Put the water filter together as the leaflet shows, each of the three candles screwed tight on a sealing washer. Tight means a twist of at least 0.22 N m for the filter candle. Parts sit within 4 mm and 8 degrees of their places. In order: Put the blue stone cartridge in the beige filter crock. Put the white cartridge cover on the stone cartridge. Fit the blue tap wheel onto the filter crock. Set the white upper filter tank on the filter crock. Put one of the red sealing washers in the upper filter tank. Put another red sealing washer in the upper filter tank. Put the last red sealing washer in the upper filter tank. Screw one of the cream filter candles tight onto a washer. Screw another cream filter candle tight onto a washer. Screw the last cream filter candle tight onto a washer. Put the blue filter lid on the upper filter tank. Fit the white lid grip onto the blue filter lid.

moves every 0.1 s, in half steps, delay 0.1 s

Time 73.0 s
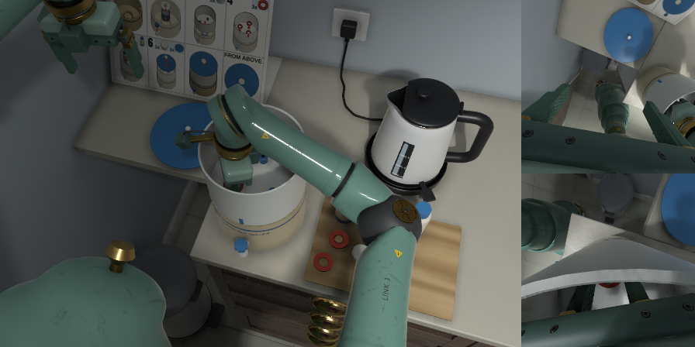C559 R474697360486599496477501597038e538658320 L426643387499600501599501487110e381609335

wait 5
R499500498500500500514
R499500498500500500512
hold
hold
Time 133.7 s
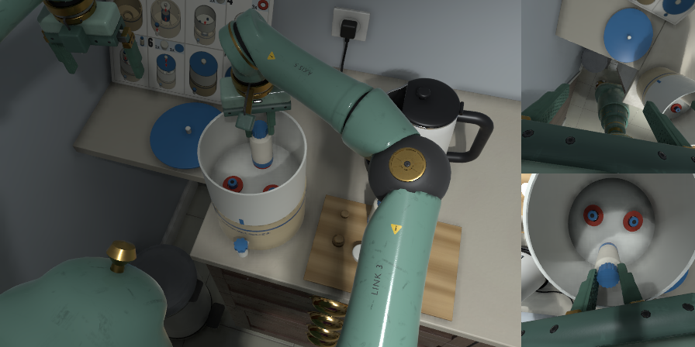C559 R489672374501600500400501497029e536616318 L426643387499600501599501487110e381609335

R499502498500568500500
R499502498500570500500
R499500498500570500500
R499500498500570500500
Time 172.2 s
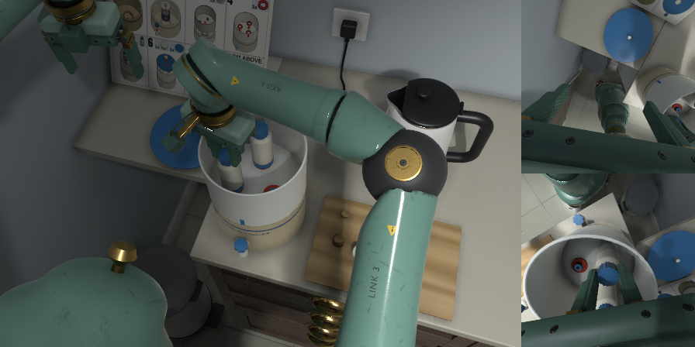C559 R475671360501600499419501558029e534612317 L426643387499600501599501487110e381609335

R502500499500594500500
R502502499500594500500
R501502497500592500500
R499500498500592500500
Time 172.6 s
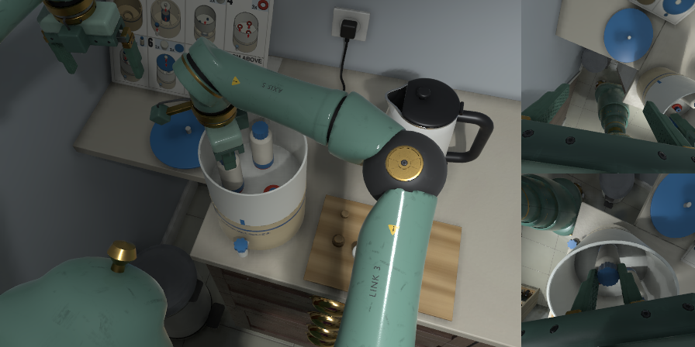C559 R475671359500600499475501597029e534613318 L426643387499600501599501487110e381609335

R499500498500594500500
R499502498500594500500
R501500497500594500500
R501500497500592500500
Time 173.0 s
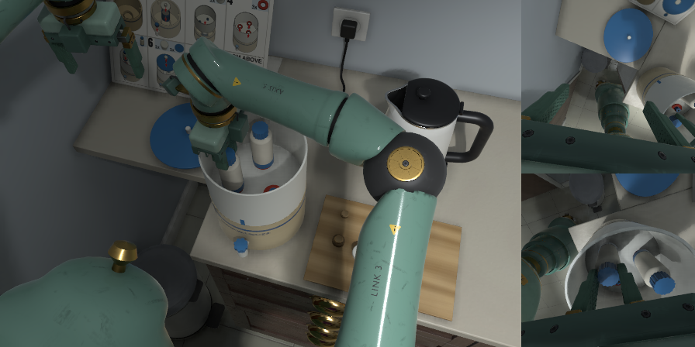C559 R475671359500600499543501590029e534615318 L426643387499600501599501487110e381609336

R499500498500574500500
R499500498500540500500
hold
hold
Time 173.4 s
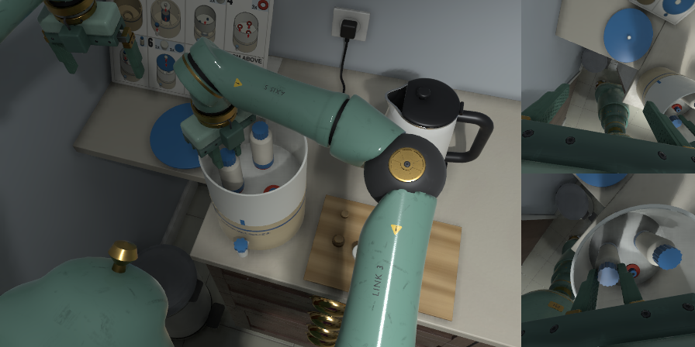C559 R475671359499600499577501564029e535616319 L426643387499600501599502487110e381609335

R499500498500500500515
R499500498500500500510
hold
hold
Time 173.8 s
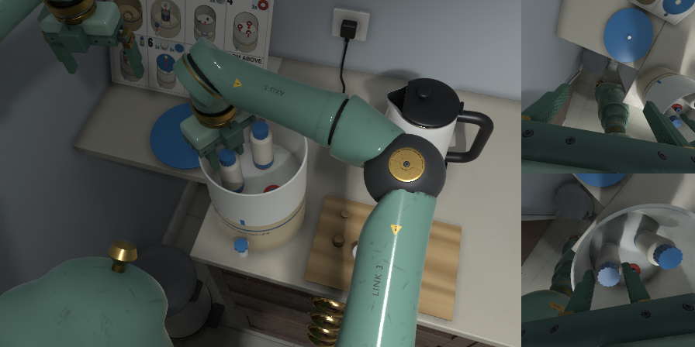C559 R475671359499600499577501563039e534616319 L426643387499600501599501487110e381609335

R502500499500494500500
R502500499500460500500
R501498497500418500500
R499498498500396500500
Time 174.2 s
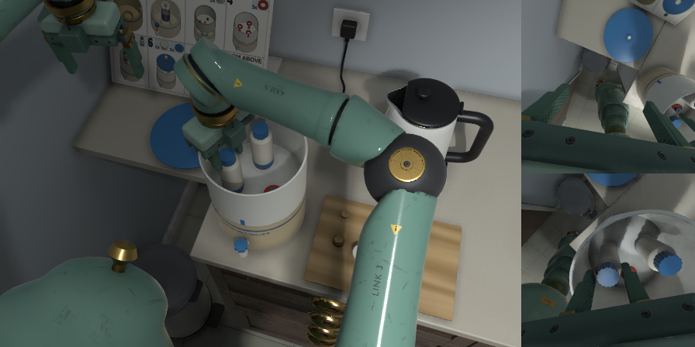C559 R475671359499600499563501578039e535616319 L426643388499600501599501487110e381609335

R499498498501392502500
R499498498501392502500
R502500499502392499500
R500500500502392499500
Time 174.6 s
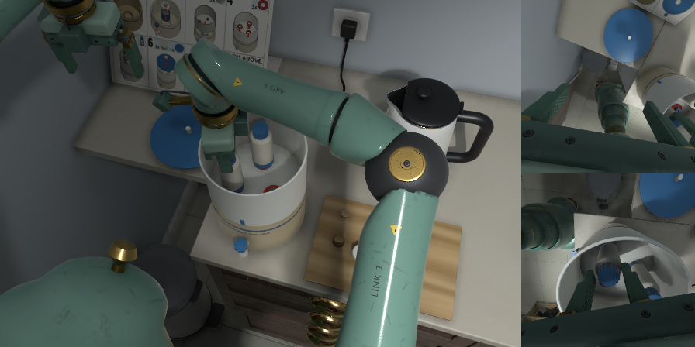C559 R475671359499600499487501599039e535614318 L426643387499600501599501487110e381609335

R499498498500392500500
R499498498500394500500
R500500500500394500500
R500500500500392500500
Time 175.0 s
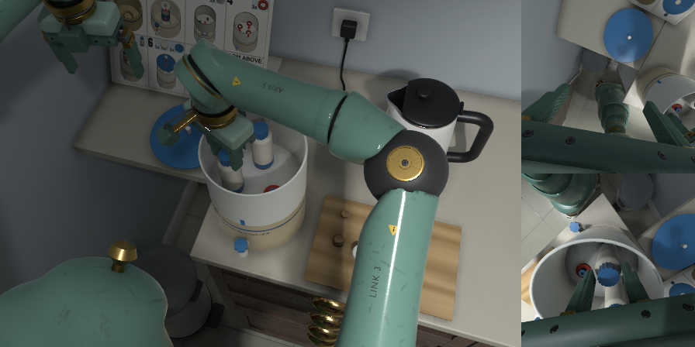C559 R475671359500600499420501560039e534613317 L426643387499600501599501487110e381609335

R499498498500392500500
R499498498500392500500
R502500499500392500500
R502500499500392500500
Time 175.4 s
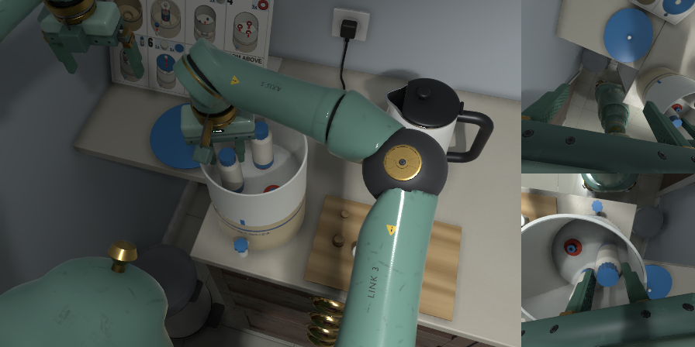C559 R475671359501600499401501483039e533611317 L426643387499600501599501487110e381609335

R500498500500392500500
R499498498501392502500
R499498498501394502500
R499498498500394500500
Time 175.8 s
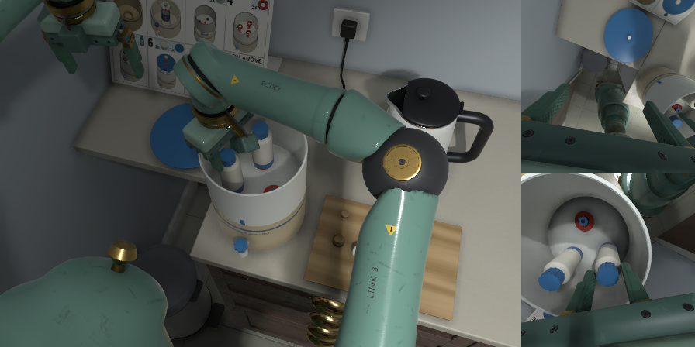C559 R475671359500600500444501417039e533610317 L426643388499600501599501487110e381609335

R500500500500392500500
R500500500500392500500
R500498500500392500500
R499498498500392500500
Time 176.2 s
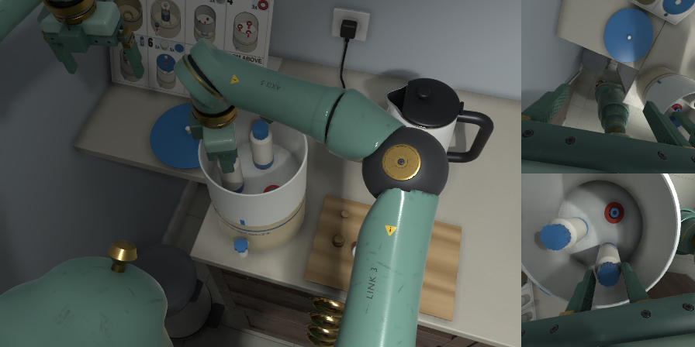C559 R475671359500600501521501402039e533610316 L426643388499600501599501487110e381609335

R499498498500392500500
R501500497500394500500
R501500497500398500500
R501498497500432500500
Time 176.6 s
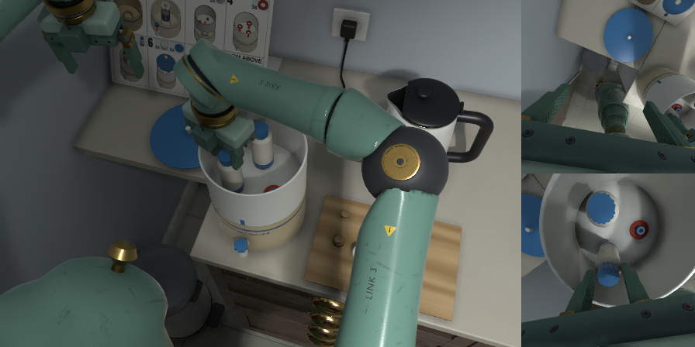C559 R475671359499600501585501447039e533609316 L426643387499600501599501487110e381609335

R500498500500474500500
hold
hold
R499500498500502500461
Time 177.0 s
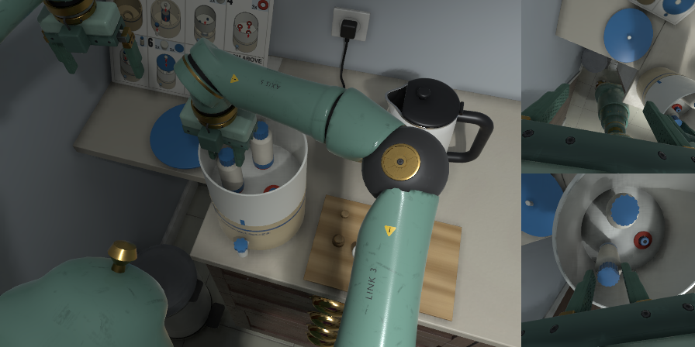C559 R475671359499600500594501466039e533609316 L426643387499600501599501487110e381609335

hold
R499498498500500500500
hold
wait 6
R499498498500518500500
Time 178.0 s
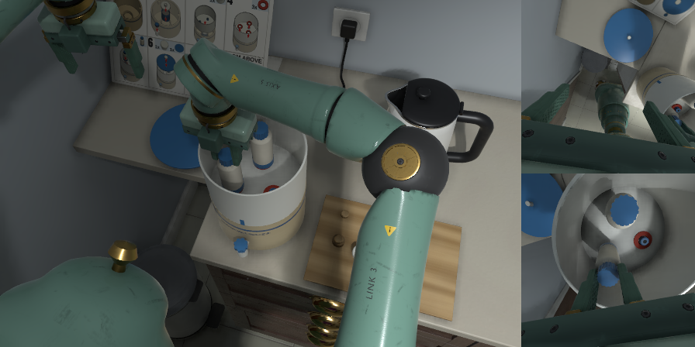C559 R475671359499600501594501465029e533609316 L426643388499600501599502487110e381609335

R499500498500554500500
R499500498500582500500
R499502498500592500500
R499502498500592500500
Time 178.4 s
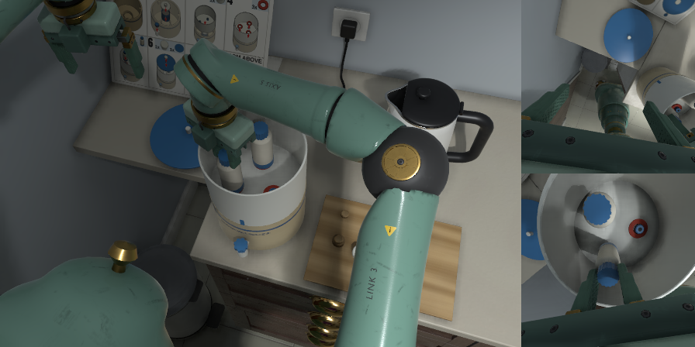C559 R475671359500600501570501429029e533609316 L426643387499600501599502487110e381609335

R499502498500592500500
R499502498500594500500
R499502498500594500500
R499502498500592500500
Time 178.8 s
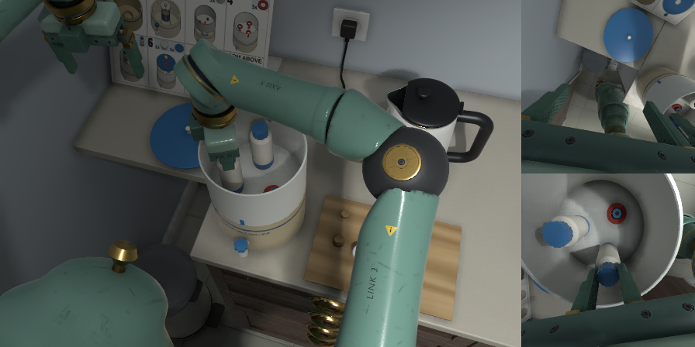C559 R475671359500600501508501400029e533610316 L426643387499600501599502487110e381609335

R499502498500592500500
R499502498500594500500
R499502498500594500500
R499502498500592500500
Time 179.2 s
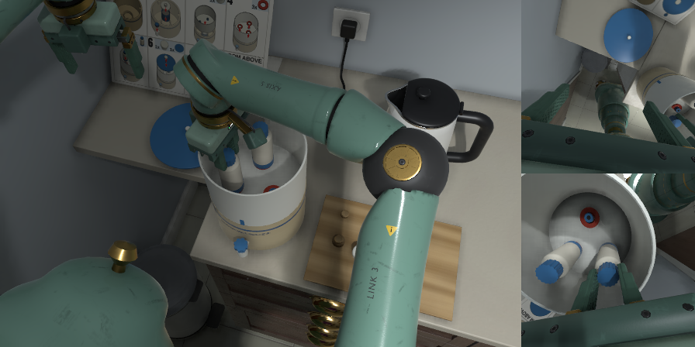C559 R474671359501600501442501419029e533610317 L426643387499600501599502487110e381609335

R499502498500594500500
R499500498500594500500
R499500498500592500500
R499502498500592500500
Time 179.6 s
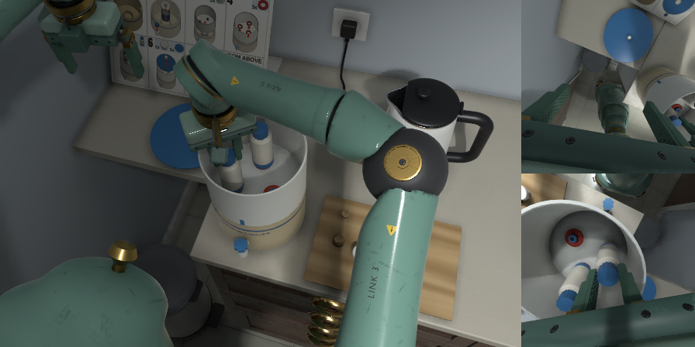C559 R475671359501600500403501475029e533611317 L426643388499600501599501487110e381609335

R499502498500594500500
R499502498500594500500
R499500498500594500500
R499500498500594500500
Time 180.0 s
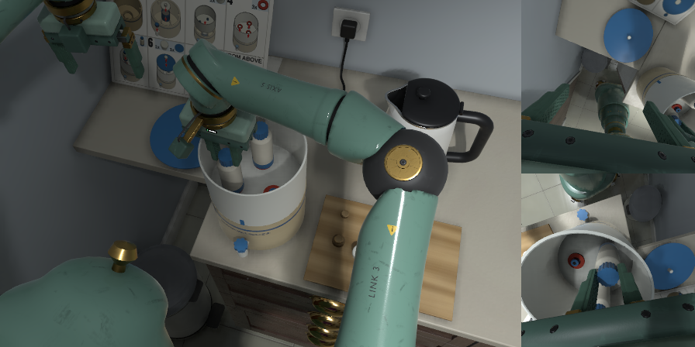C559 R475671359501600499410501543029e534612317 L426643388499600501599501487110e381609335

R499502498500592500500
R499502498500592500500
R499500498500594500500
R499500498500594500500
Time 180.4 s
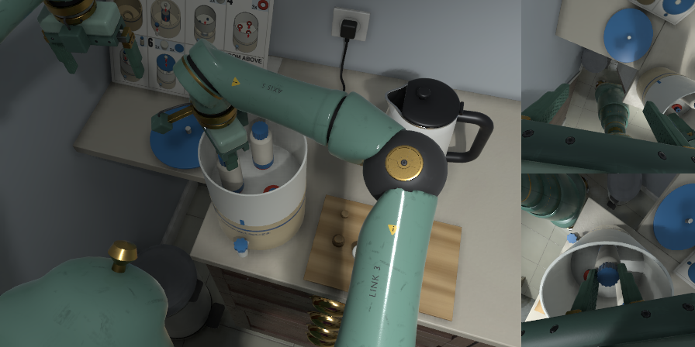C559 R475672359500600499458501591029e534613318 L426643388499600501599501487110e381609335

R499502498500592500500
R499502498500592500500
R499500498500594500500
R499500498500594500500
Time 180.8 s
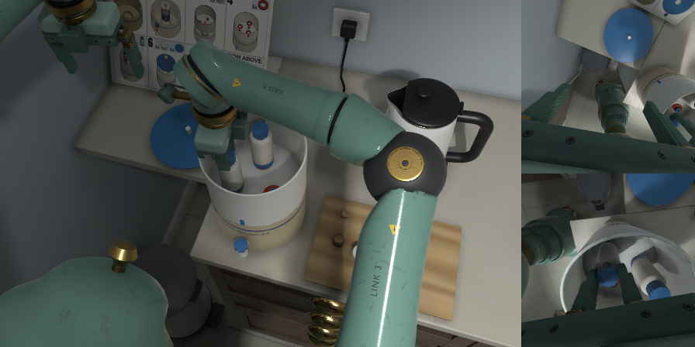C559 R475672359500600499526501596029e534614318 L426643388499600501599501487110e381609335

R499500498500594500500
R499500498500576500500
R499500498500538500500
R499500498500510500500
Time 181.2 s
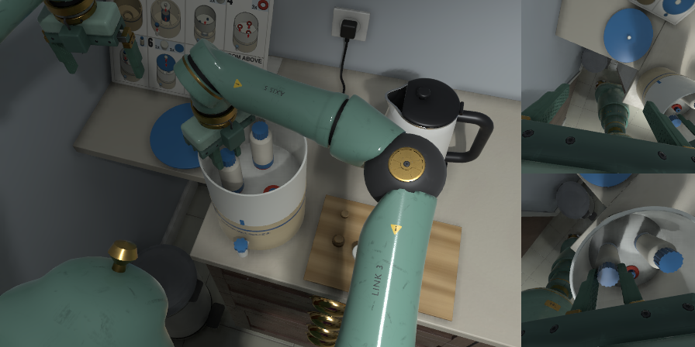C559 R475672359499600500576501565029e535616319 L426643388499600501599502487110e381609335

hold
hold
R499500498500500500515
R499500498500500500510
hold
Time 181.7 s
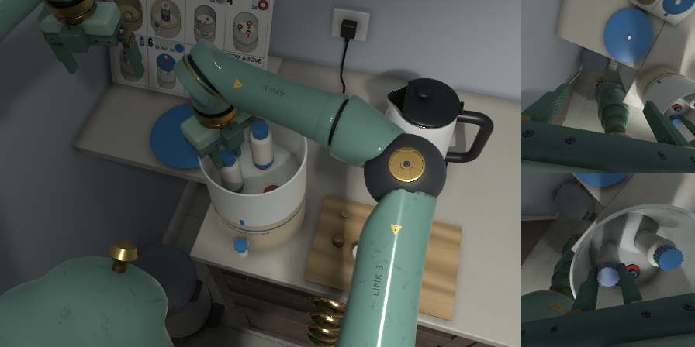C559 R475672359499600500577501564030e535616319 L426643388499600501599501487110e381609335

hold
R501500497500480500500
R501498497500438500500
R500498500500404500500
